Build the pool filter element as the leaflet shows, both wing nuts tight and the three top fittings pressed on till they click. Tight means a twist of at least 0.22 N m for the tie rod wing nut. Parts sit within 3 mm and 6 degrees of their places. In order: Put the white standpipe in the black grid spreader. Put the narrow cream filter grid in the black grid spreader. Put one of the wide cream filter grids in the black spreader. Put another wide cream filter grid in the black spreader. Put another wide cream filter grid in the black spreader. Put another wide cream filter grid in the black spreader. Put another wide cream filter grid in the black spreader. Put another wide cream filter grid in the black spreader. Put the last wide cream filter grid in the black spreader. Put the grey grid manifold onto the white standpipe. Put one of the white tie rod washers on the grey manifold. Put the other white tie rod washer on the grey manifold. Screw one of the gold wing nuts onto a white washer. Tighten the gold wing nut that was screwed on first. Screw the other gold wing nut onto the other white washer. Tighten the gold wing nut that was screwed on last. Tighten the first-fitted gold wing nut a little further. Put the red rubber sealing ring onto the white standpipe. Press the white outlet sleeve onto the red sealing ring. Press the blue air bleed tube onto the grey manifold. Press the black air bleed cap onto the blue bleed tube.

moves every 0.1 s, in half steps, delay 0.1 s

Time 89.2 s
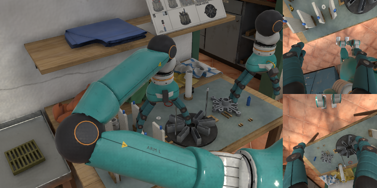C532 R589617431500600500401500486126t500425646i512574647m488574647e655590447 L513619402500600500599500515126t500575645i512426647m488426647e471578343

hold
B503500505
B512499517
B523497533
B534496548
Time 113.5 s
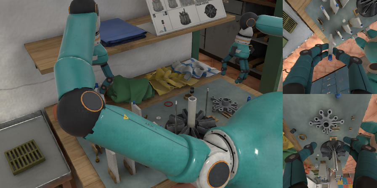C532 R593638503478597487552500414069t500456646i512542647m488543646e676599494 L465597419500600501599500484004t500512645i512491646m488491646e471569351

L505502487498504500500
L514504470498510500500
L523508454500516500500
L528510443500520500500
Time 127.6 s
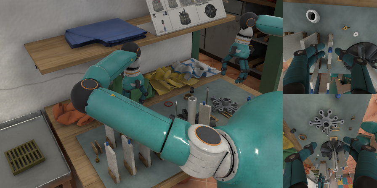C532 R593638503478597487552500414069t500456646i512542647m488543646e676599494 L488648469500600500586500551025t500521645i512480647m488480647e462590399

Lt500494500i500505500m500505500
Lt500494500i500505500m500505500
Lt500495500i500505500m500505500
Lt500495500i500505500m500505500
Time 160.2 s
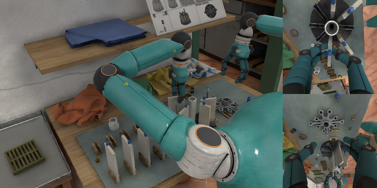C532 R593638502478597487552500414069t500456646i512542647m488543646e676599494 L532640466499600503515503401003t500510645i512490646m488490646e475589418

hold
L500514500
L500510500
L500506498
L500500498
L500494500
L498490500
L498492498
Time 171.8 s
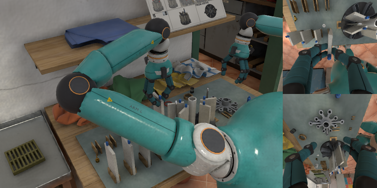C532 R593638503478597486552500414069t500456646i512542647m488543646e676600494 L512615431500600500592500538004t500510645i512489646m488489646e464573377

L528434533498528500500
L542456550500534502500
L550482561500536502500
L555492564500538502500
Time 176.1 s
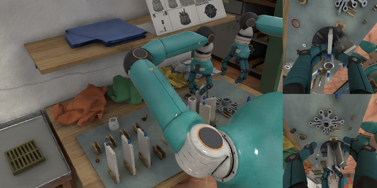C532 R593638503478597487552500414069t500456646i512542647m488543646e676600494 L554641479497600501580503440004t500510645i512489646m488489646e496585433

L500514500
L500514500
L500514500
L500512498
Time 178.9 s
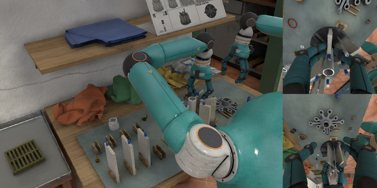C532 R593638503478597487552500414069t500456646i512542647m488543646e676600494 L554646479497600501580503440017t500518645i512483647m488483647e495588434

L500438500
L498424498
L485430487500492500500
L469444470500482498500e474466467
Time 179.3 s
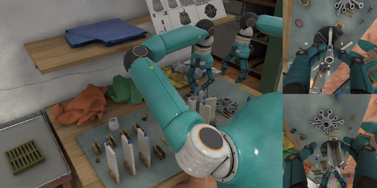C532 R593638503478597487552500414069t500456646i512542647m488543646e676600494 L553631478497600502581503442017t500518645i512483647m488483647e496580431

L454468457500472498500e456474457
L444486449500466498500e444484451
L439498446498466498500e441494447
L439496446498466498500
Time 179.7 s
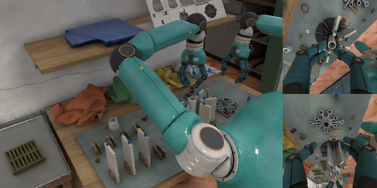C532 R593638503478597487552500414069t500456646i512542647m488543646e676599494 L543626469498600501591502459017t500518645i512483647m488483647e488577423

L441498446498464498500
L441496446500464498500
L441500447500466500500
L441502447498466500500e458498429
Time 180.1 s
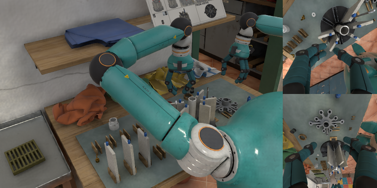C532 R593638503478597487552500414069t500456646i512542647m488543646e676599494 L528626456499600501599501488017t500518645i512483647m488483647e473577406

L441504446498466498500e461500427
L441504446500464500500e461504425
L441506446500464500500e465508424
L441510446498466500500e468512421
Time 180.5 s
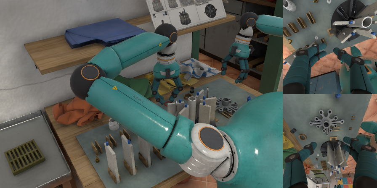C532 R593638503478597487552500414069t500456646i512542647m488543646e676599494 L515627444500600501599500514017t500518645i512483647m488483647e464577389

L438512444498466500500e474516420
L439510446500466500500e477516417
L439514446500466500500e482518418
L444520449498468500500e487520423
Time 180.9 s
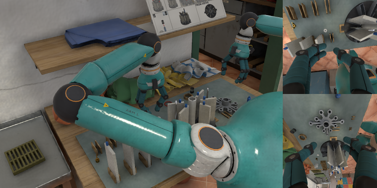C532 R593638503478597487552500414069t500456646i512542647m488543646e676599494 L504629433500600501593500536017t500518645i512483647m488483647e460580376

L459542462498474500500e491522441
L474562477500484500500
L488566490
L495562497498498500500
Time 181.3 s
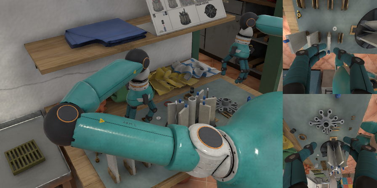C532 R593638503478597487552500414069t500456646i512542647m488543646e676599494 L496639426500600500586499551017t500518645i512483647m488483647e458585362

L500546500
L502532500
L500516498
L500506500
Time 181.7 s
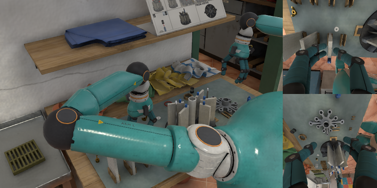C532 R593638503478597487552500414069t500456646i512542647m488543646e676599494 L495649426500600499586500551017t500518645i512483647m488483647e456588362

hold
hold
Lt500496500i500504500m500505500
Lt500495500i500505500
Lt500495500m500505500
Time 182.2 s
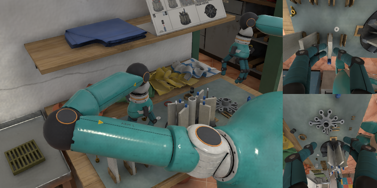C532 R593638503478597487552500414069t500456646i512542647m488543646e676599494 L495649426500600500586500551016t500517645i512484647m488484647e456588362

Lt500495500i500505500m500506500
Lt500497500i500505500m500506500
Lt500499499i500501499m500502499
Lt500490495i500507497m500508496
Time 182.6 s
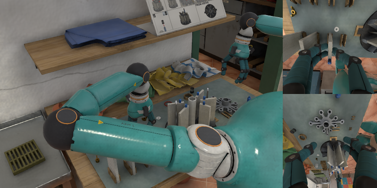C532 R593638503478597487552500414069t500456646i512542647m488543646e676599494 L495649426500600500586500551007t500513646i512489647m488489648e456588362

Lt500480490i500513494m500514493
Lt500474486i500518491m500519490
Lt500476487
Li500518491m500519490
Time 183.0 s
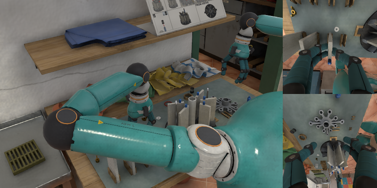C532 R593638503478597487552500414069t500456646i512542647m488543646e676599494 L495649426500600500586500551004t500511645i512490646m488490646e456588362

Lm500519491
hold
L500496500
L500480500
L500460500
L503436503
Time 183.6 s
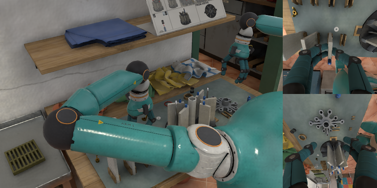C532 R593638503478597487552500414069t500456646i512542647m488543646e676599494 L495646426500600500586500551004t500511645i512490646m488490646e457588362

L506416509500502500500
L509408514500504500500e513468520
L512410518500506500500e514466526
L512410518500506500500e513468532
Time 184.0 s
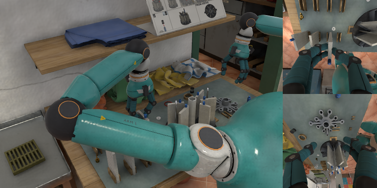C532 R593638503478597486552500414069t500456646i512542647m488543646e676599494 L497628428500600500587500550004t500511645i512490646m488490646e458583364

L515412519500506500500e514468536
L518416527500506500500e518466545
L524422536498508500500e522464554
L535436548498510502500
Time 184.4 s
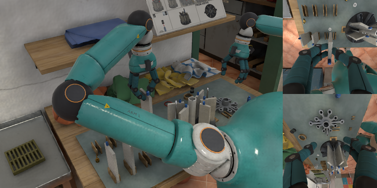C532 R593638503478597487552500414069t500456646i512542647m488543646e676599494 L500609433500600500589500545004t500511645i512490646m488490646e462576372

L546456559500510502500
L554476568500512502500
L554490570500512500500
L557496571500512500500e543482574
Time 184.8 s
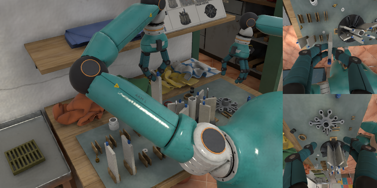C532 R593638503478597487552500414069t500456646i512542647m488543646e676599494 L512601448499600499593501537004t500511645i512490646m488490646e471569393

L557498571500512502500e549484571
L556498569500512502500e552488570
L557500571500512502500e554494568
L559498573502512502500e560496567
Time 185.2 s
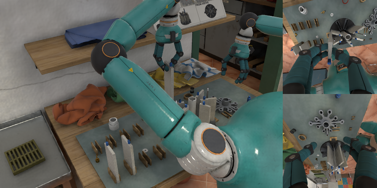C532 R593638503478597487552500414069t500456646i512542647m488543646e676599494 L523600462498600499596502529004t500511645i512490646m488490646e479566405

L559500571502514500500e563498564
L557500571500514500500
L556502569500512502500
L548524561500510502500
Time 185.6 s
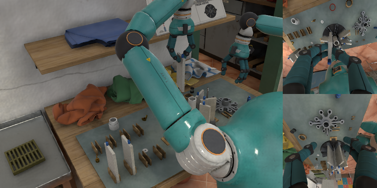C532 R593638503478597487552500414069t500456646i512542647m488543646e676599494 L537600479497600499598503519004t500511645i512490646m488490646e498566423

L537548547502508500500
L520572526502504500500
L506586507
L500590498
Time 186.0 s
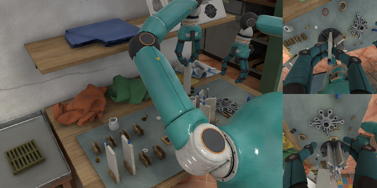C532 R593638503478597487552500414069t500456646i512542647m488543646e676599494 L542612486497600499599503515004t500511645i512490646m488490646e501571428

L499590496e472532504
L500580498
L500568498
L500552498
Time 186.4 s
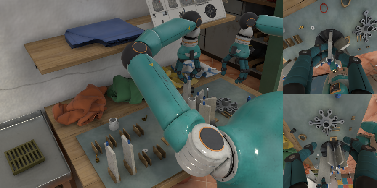C532 R593638503478597487552500414069t500456646i512542647m488543646e676599494 L542630485497600499599503515004t500511645i512490646m488490646e496578429

L502536498
L502518498
hold
hold
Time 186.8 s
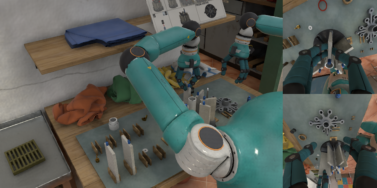C532 R593638503478597487552500414069t500456646i512542647m488543646e676599494 L542637485497600500599503515004t500511645i512490646m488490646e494582430

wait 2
L500502502
L500504502500502500500
L500506500
L500508500500502498500
L500508500
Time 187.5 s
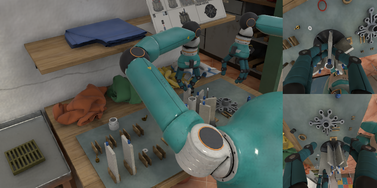C532 R593638503478597487552500414069t500456646i512542647m488543646e676599494 L542638485497600499599503514004t500511645i512490646m488490646e493583430

L500508500
L500508500
L500508500
hold
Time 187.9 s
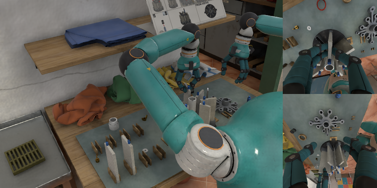C532 R593638503478597487552500414069t500456646i512542647m488543646e676599494 L542640485498600499599502514004t500511645i512490646m488490646e493583431

L500502500
L502502500
hold
L500500500
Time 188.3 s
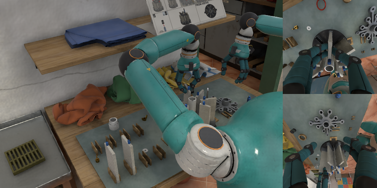C532 R593638503478597487552500414069t500456646i512542647m488543646e676599494 L543641485498600499599502514004t500511645i512490646m488490646e493584431

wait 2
L500502500
L500506500
L500512500
L500514500
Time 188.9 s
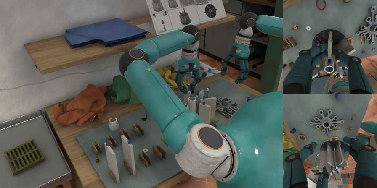C532 R593638503478597487552500414069t500456646i512542647m488543646e676599494 L543641485498600499599502514004t500511645i512490646m488490646e493584431

L500514500
L502514500
L502514500
L500510500
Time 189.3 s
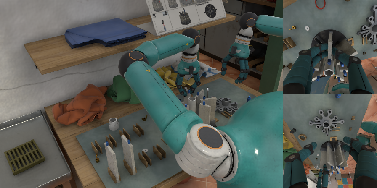C532 R593638503478597487552500414069t500456646i512542647m488543646e676599494 L543645485498600499599502514004t500511645i512490646m488490646e493586431

L500506500
L500504500
L500504500
hold
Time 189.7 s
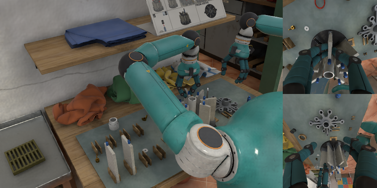C532 R593638503478597487552500414069t500456646i512542647m488543646e676599494 L543646485498600499599502514004t500511645i512490646m488490646e492586431

hold
Lt500482491i500514494m500515493
Lt500494497i500505498m500505498
Lt500501500i500499500m500499500
Lt500502500i500498500m500498500
Lt500503500i500497500m500497500
Lt500504500i500496500m500496500
hold
Lm500497500
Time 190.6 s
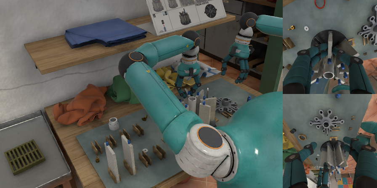C532 R593638503478597487552500414069t500456646i512542647m488543646e676599494 L543646485498600499599502514013t500516645i512485646m488486647e492587432

Lt500501500m500498500
Lt500501500i500499500
hold
hold
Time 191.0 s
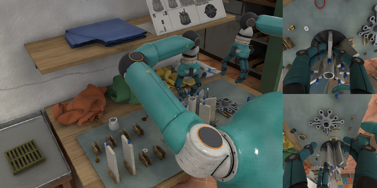C532 R593638503478597487552500414069t500456646i512542647m488543646e676599494 L543646485498600499599502514017t500517645i512484646m488483647e492587432

hold
hold
L500480500
L500458500
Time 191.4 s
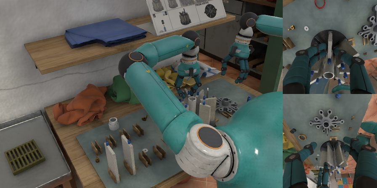C532 R593638503478597487552500414069t500456646i512542647m488543646e676599494 L543646485498600499599502514017t500518645i512483646m488483647e492586431

L500434500
L495420495e509458486
L481428478500496500500
L462452459500492500500
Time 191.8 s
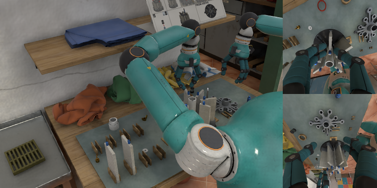C532 R593638503478597487552500414069t500456646i512542647m488543646e676599494 L542633485498600499599502514017t500518645i512483646m488483647e494580430

L446476442500490500500
L441488435500490498500
L440494431500488498500
L440496431500488498500e441496427
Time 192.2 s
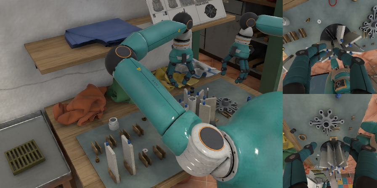C532 R593638503478597486552500414069t500456646i512542647m488543646e676599494 L532626473498600500598502520017t500518645i512483646m488483647e483577419

L438498434500488500500e447496426
L438498434500488500500e451502425
L441498435500490498500e454506424
L440502433498488498500e458510421
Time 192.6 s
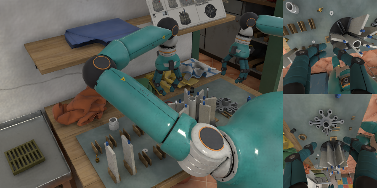C532 R593638503478597487552500414069t500456646i512542647m488543646e676599494 L519625459499600501596501529017t500518645i512483646m488483647e470576402

L438502434498488500500e463510418
L438506434498488500500e467514417
L440510433498488500500e473516414
L440512433500490500500
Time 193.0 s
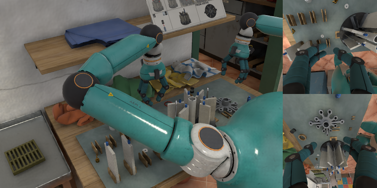C532 R593638503478597486552500414069t500456646i512542647m488543646e676599494 L505626444500600500593500537017t500518645i512483646m488483647e462579384

L440512431500490500500
L440510431498488500500
L440512431498488500500
L441516437500488500500
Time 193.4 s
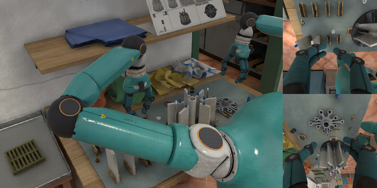C532 R593638503478597487552500414069t500456646i512542647m488543646e676600494 L492629430500600500589500545017t500518645i512483646m488483647e458584364

L454538451500492500500
L468560466498494500500
L484568485
L495564495
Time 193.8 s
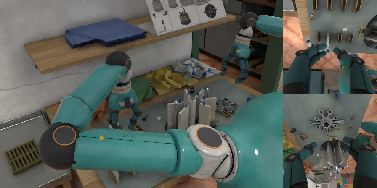C532 R593638503478597487552500414069t500456646i512542647m488543646e676600494 L482637418500600500586500551017t500518645i512483646m488483647e458589348

L500550500
L500536500
L500518500
L500506500
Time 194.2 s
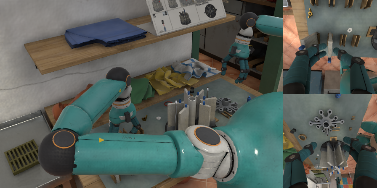C532 R593638503478597487552500414069t500456646i512542647m488543646e676600494 L481648418500600500586500551017t500518645i512483646m488483647e458591347

hold
hold
Lt500496500i500504500m500505500
Li500505500
Lt500496500m500506500
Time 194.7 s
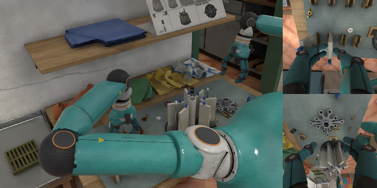C532 R593638503478597487552500414069t500456646i512542647m488543646e676600494 L481649418500600500586500551012t500515645i512486647m488486647e458591347

Lt500496500i500505500m500506500
Lt500496500i500505500m500506500
Lt500501500i500505500m500501499
Lt500495497i500503498m500505497
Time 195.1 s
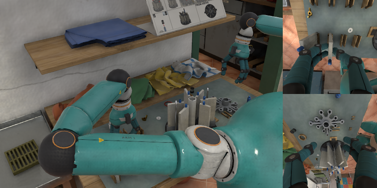C532 R593638503478597487552500414069t500456646i512542647m488543646e676600494 L481649418500600500586500551007t500514646i512489647m488490648e458591347

Lt500485493i500510495m500512494
Lt500476488i500515492m500518492
Lt500475487i500517492m500519491
Li500517491
hold
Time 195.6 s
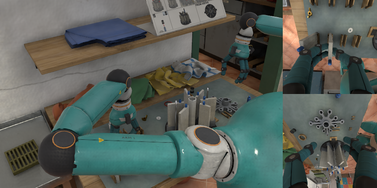C532 R593638503478597487552500414069t500456646i512542647m488543646e676600494 L481649418500600500586500551004t500512645i512490646m488491646e458591347

hold
L500478500
L500456502
L504432507500498500500
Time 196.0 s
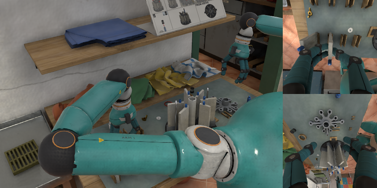C532 R593638503478597487552500414069t500456646i512542647m488543646e676600494 L481647418500600500586500551004t500512645i512490646m488491646e458591347

L509416514500496500500e501476524
L513410524500494500500e502470536
L518412533500494500500
L523418540500492500500
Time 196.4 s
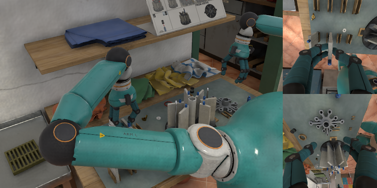C532 R593638503478597487552500414069t500456646i512542647m488543646e676599494 L483630421500600501584500554004t500512645i512490646m488491646e458586352

L529422547500490500500
L537438555498490500500
L545450566500488500500
L553466572500486500500
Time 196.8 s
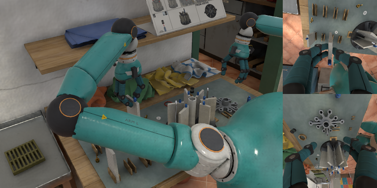C532 R593638503478597487552500414069t500456646i512542647m488543646e676600494 L491613433500600500580500560004t500512645i512490646m488491646e461578372

L557476573500486500500e529466584
L558484575500488500500e532468581
L556488576502488500500e536474580
L556492578502486500500e542482579
